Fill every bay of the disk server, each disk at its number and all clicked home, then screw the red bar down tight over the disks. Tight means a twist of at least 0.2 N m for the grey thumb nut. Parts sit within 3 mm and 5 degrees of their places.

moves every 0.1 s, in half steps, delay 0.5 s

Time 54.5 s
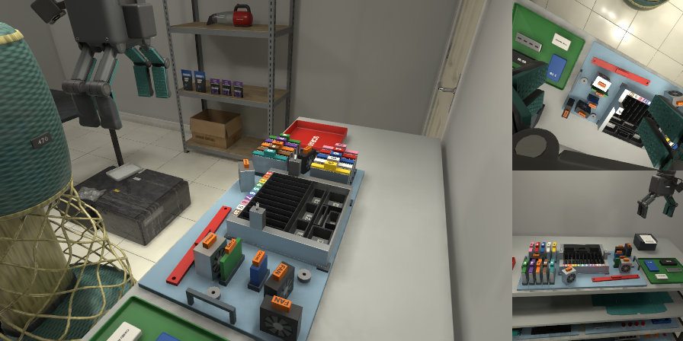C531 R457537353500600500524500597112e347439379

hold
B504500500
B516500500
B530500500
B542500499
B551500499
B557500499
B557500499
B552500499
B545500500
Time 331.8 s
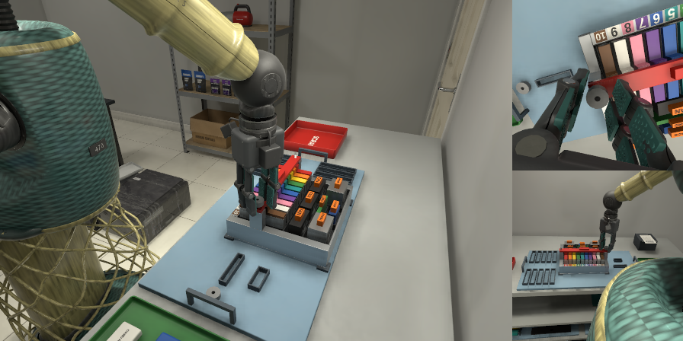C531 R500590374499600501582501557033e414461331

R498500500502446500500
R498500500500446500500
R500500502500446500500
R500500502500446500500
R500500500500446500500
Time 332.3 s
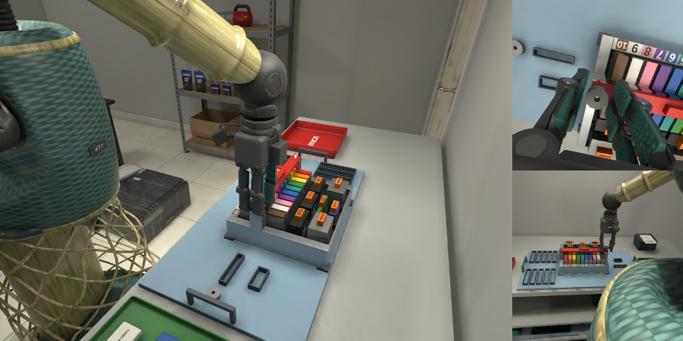C531 R500590374498600500543501590033e414467322

R500500500500446500500
R500500502500448500500
R500500502500448500500
R500498500500446500500
R500498500502450500500
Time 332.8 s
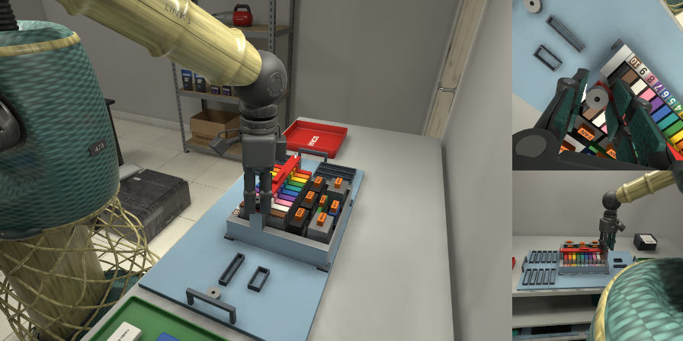C531 R500590374498600500492500600033e415474315

R500500500500468500500
hold
hold
R499500502
hold
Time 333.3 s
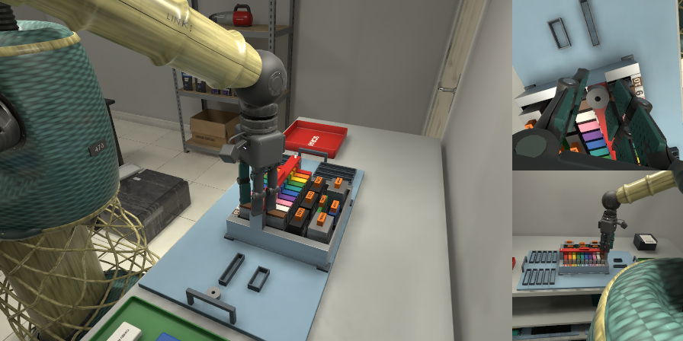C531 R500590374498600499444500583033e416479309

hold
hold
R499498502500500500467
R499500502
hold
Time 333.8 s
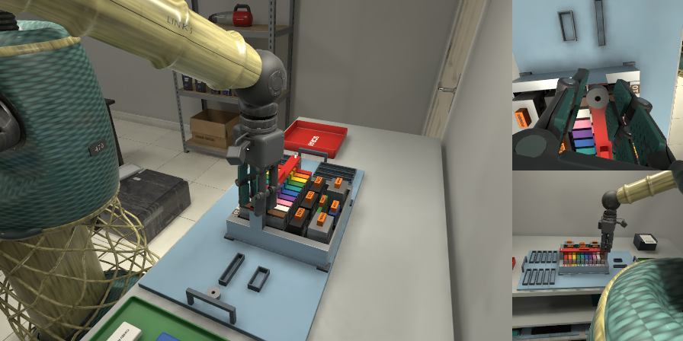C531 R500590374498600499433500574033e416480308

hold
R500500500
hold
hold
hold
hold
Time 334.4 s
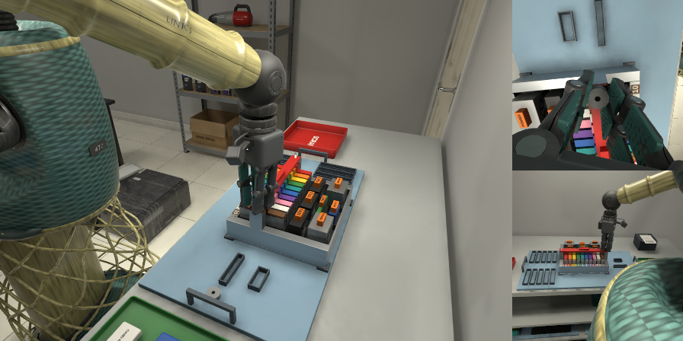C531 R500590374499600499433500574021e416480308

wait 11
R500500500500516500500
R500500500500546500500
R500500502500566500500
R500500502500572500500
R500500502500572500500
R500500502500572500500
R500500502500572500500
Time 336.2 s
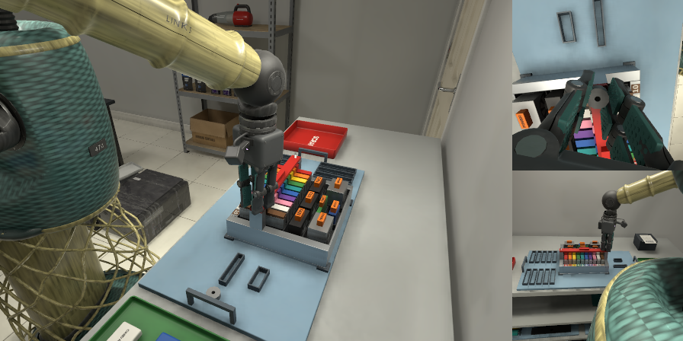C531 R500590374499600499440500580020e416478310

R500500502500572500500
R500500502498572500500
R500500502498572500500
R500500502500572500500
R500500502500572500500
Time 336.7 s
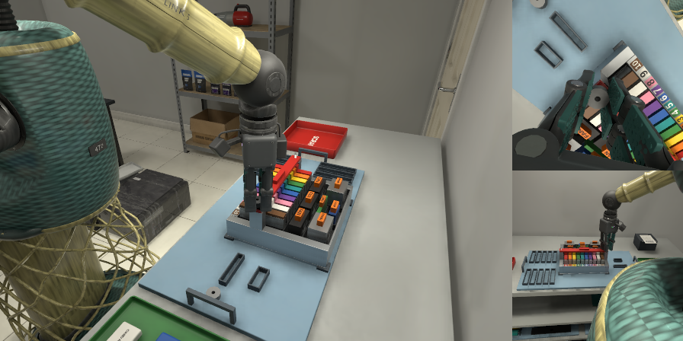C531 R500590374498600500497500600020e415469320

R499500502498572500500
R499500502498572500500
R500498502498572500500
R500498502498570500500
R500498502498568500500
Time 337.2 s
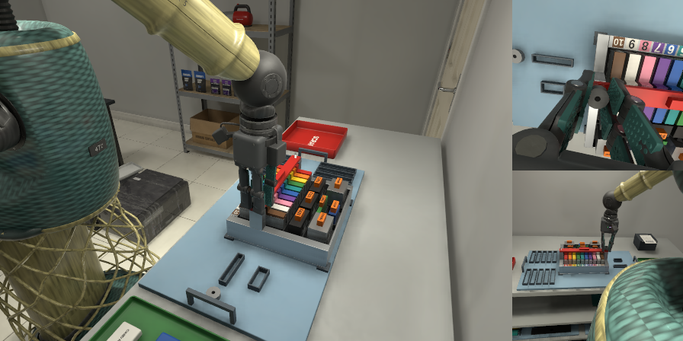C531 R500590374498600501562500578020e414460335

R500498502498566500500
R500498502499566502500
R499498502499566502500
R499498502498566500500
R499498502498564500500
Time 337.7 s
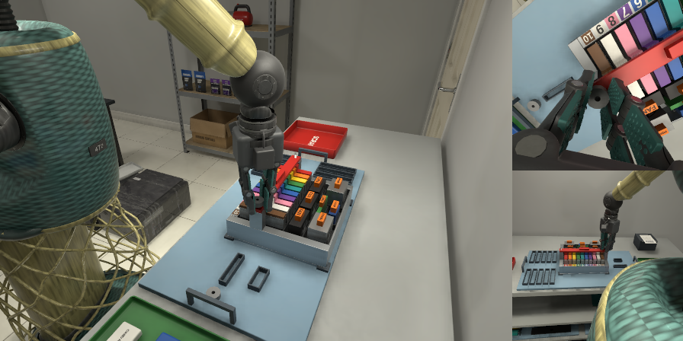C531 R500590374499600502598500520020e413452354

R500498502498562500500
R500498502498562500500
R500498502498564500500
R500498502500562500500
R500498502500562500500
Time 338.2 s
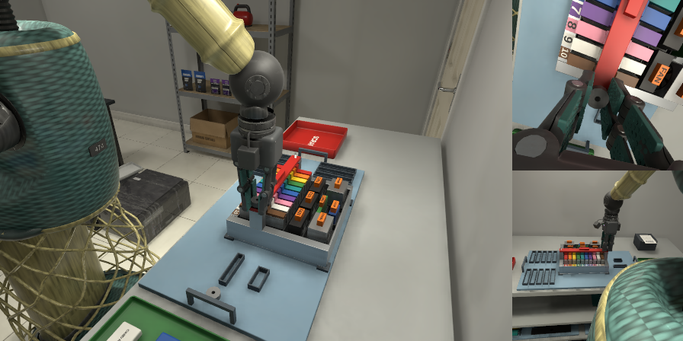C531 R500590374500600502591501458020e414448372

R500498500499562502500
R500498500499554502500
R500498500500532500500
hold
hold
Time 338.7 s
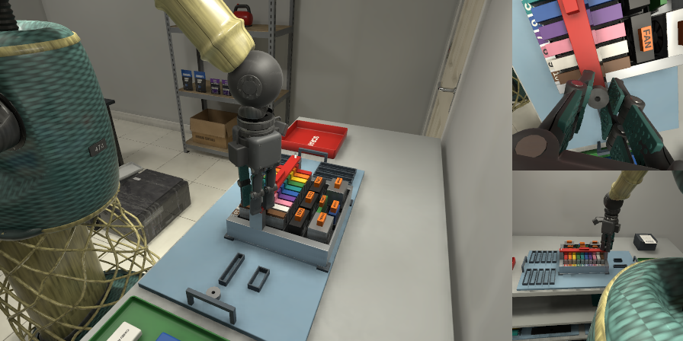C531 R500590374501600501545501411020e416449393

R500500500500500500515
R500500500500500500512
hold
hold
hold
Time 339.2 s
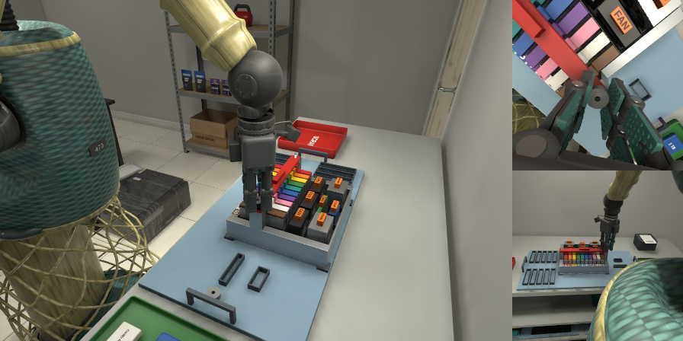C531 R500590374501600501514501401020e417450401

hold
hold
hold
hold
hold
